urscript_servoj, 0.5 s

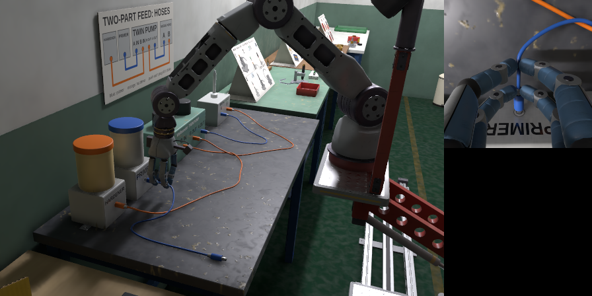R joints -31 45 93 -2 39 -58, 805 315 57, 5 0 -100, -1 100 0, 1, tips 18 -8 148, 18 9 148, -18 10 147, -18 -9 147. Torso joints 430. Base. Camera 281 1323 654, 29 -87 -39, -94 -33 4
servoj([-0.5424, 0.7823, 1.6313, -0.0339, 0.6842, -1.0091])
rq_move(253)
set_thumb([0.018, -0.008, 0.148])
set_index([0.018, 0.009, 0.148])
set_middle([-0.018, 0.010, 0.147])
set_ring([-0.018, -0.009, 0.147])
set_torso([0.430])
set_base([0.000, 0.000, 0.0000])

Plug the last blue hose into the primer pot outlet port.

servoj([-0.5367, 0.7926, 1.6063, -0.0336, 0.6971, -1.0149])
rq_move(255)
set_thumb([0.018, 0.005, 0.142])
set_index([0.018, -0.009, 0.140])
set_middle([-0.018, -0.004, 0.141])
set_ring([-0.018, 0.004, 0.141])
